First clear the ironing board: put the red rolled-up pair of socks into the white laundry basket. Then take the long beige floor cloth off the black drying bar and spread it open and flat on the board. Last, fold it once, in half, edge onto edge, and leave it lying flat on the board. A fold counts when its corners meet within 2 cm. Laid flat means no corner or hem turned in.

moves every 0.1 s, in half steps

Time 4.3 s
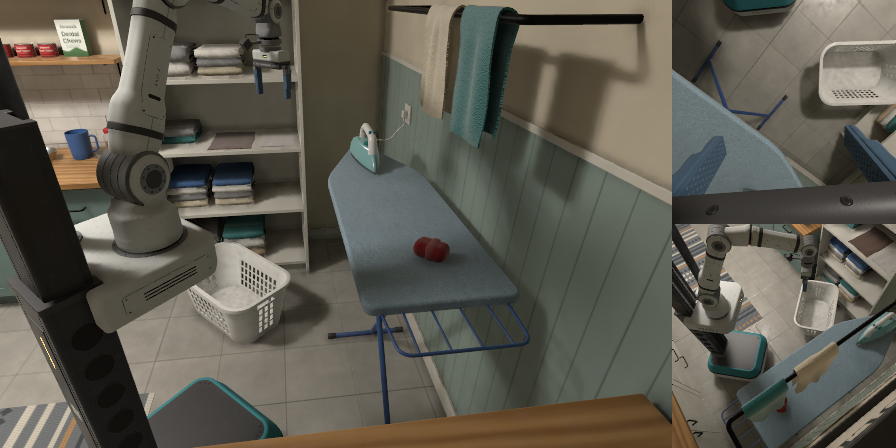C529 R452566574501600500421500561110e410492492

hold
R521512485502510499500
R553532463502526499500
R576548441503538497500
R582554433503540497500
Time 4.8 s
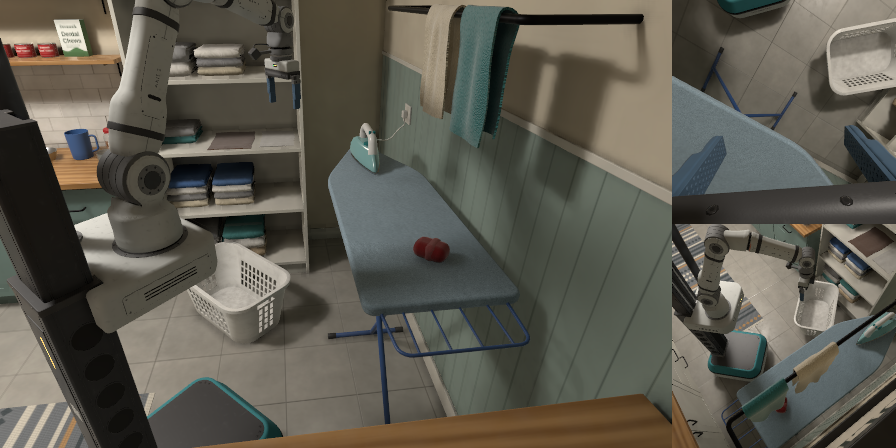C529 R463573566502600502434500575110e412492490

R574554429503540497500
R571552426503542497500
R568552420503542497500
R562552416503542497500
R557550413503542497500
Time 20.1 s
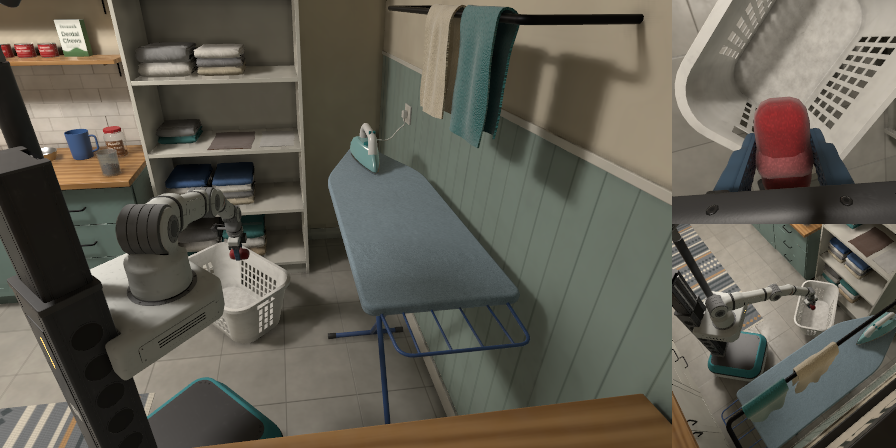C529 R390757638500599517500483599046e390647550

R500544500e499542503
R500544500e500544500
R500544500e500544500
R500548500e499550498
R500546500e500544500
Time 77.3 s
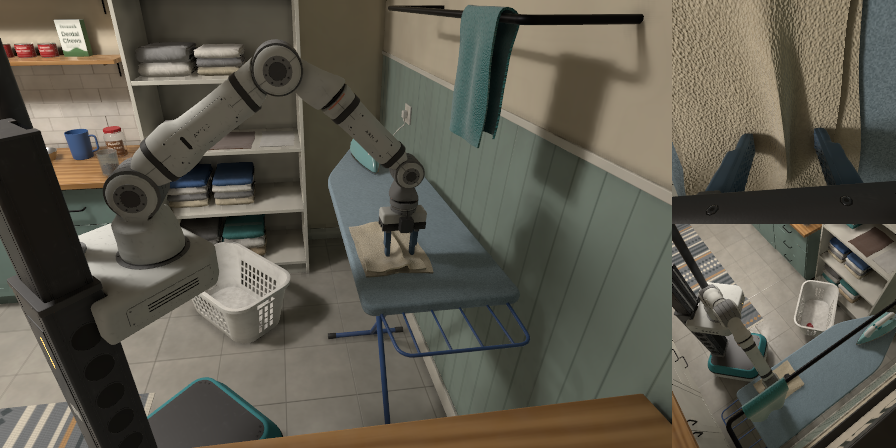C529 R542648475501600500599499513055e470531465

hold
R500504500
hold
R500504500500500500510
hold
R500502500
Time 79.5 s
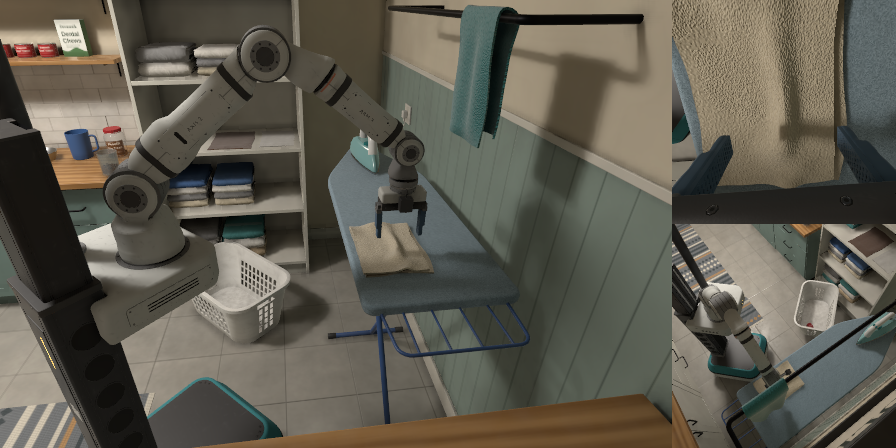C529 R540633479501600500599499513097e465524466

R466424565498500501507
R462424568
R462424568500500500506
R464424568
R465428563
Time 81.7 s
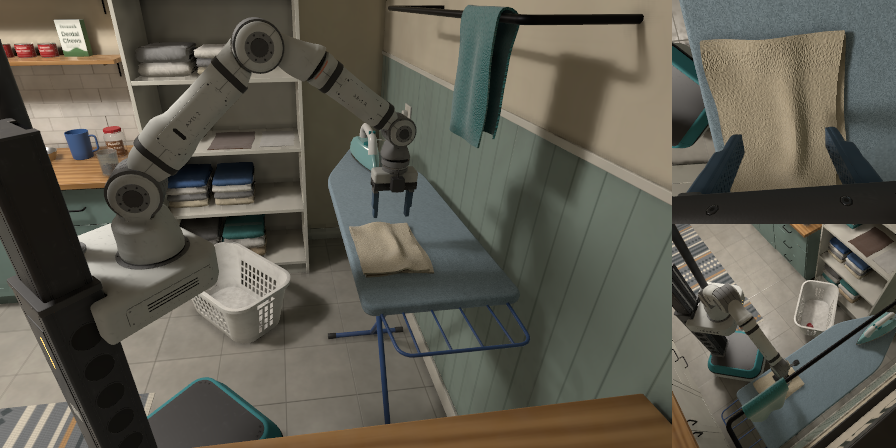C529 R538630490499600500599501513070e460521472

R525572471
R515560481
R507550489500500500500
R503546495
R500542500
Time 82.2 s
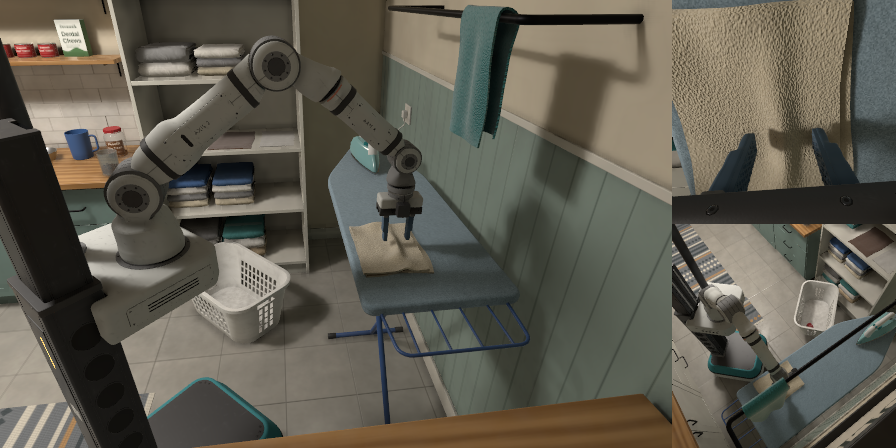C529 R541644486499600500599501513051e468529471

R498538501
R500524500
hold
hold
hold
hold
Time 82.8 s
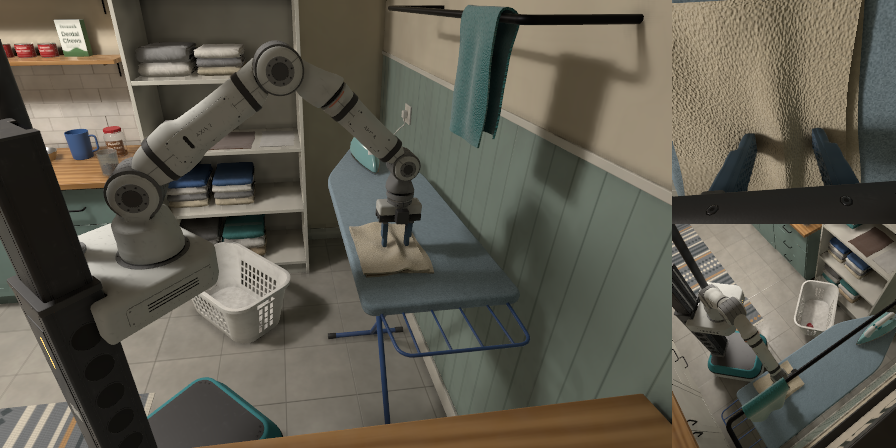C529 R541648486499600500599501513051e470532471

R500504500498500501507
hold
R500502500
hold
R500502500500500500509
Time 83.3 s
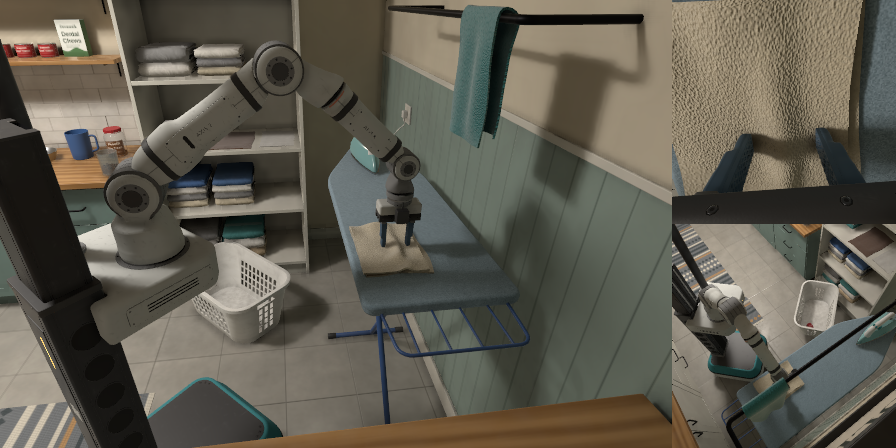C529 R541648486499600500599501513062e470532471

hold
R502502499501500502508
hold
R503502501500502500509
R503502501
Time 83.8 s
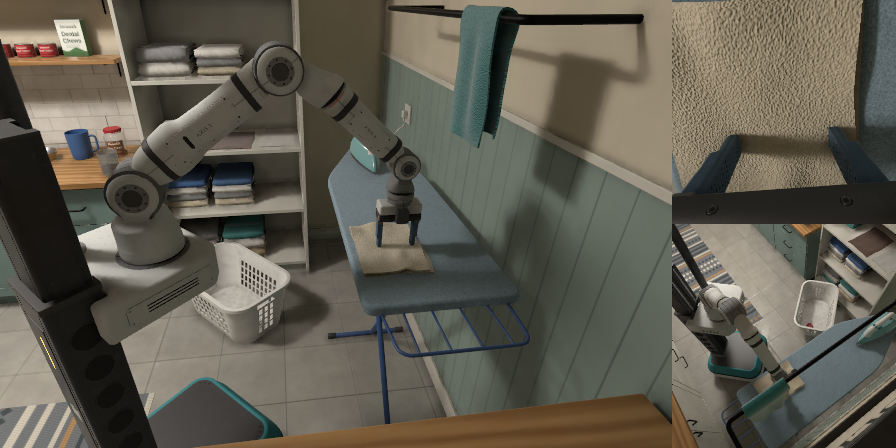C529 R541648486499600500599501513081e470532471

R504502501500500500500
hold
hold
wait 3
R503468501
R499432504500500500509
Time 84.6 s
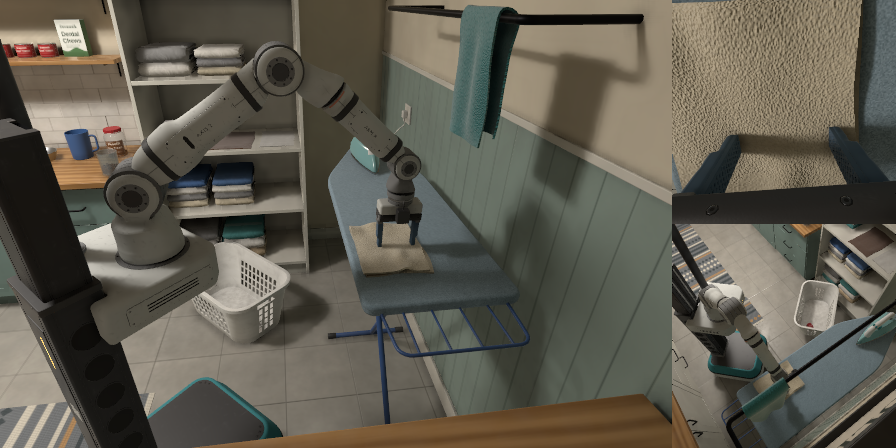C529 R541646486499600500599501513082e470531471

R488404514
R472398525500500500518
R463394537
R460394540500500500528
R458392540
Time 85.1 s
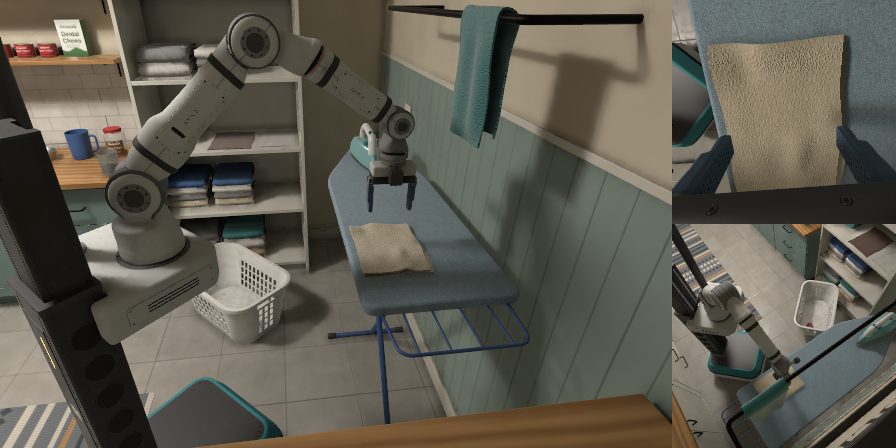C529 R535621493500600500599500513100e456517472

R461398537
R474434525
hold
R501500502
R502502499501500502500
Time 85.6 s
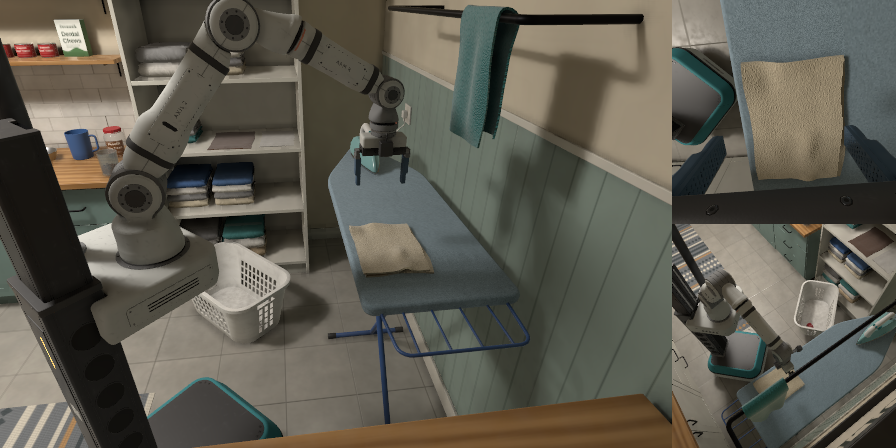C529 R530607498499600500599501513110e449511473

hold
hold
hold
hold
hold
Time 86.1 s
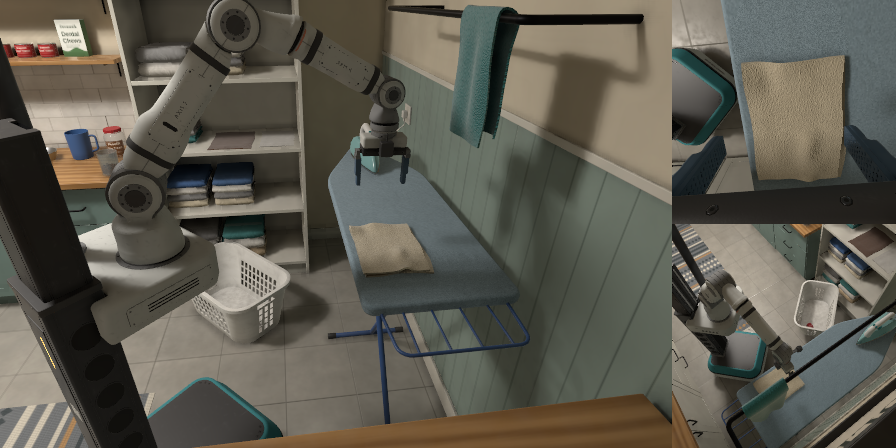C529 R529607498499600500599501513110e449511473

R500500500
hold
hold
hold
hold
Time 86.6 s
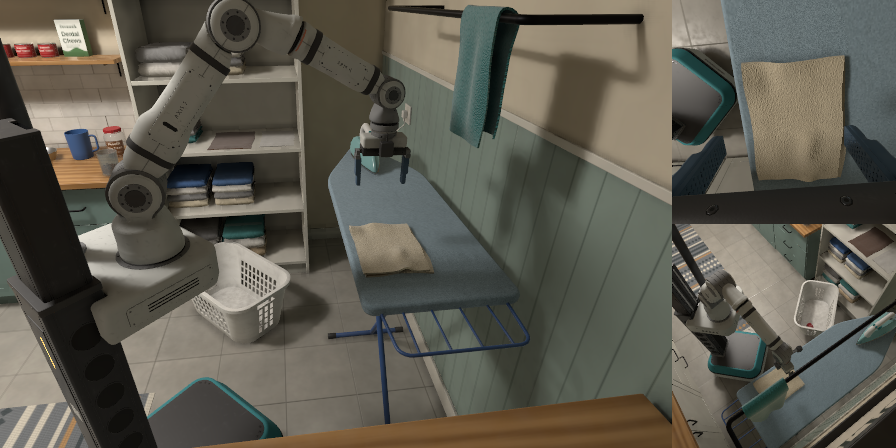C529 R529607498499600500599501513110e449511473

done
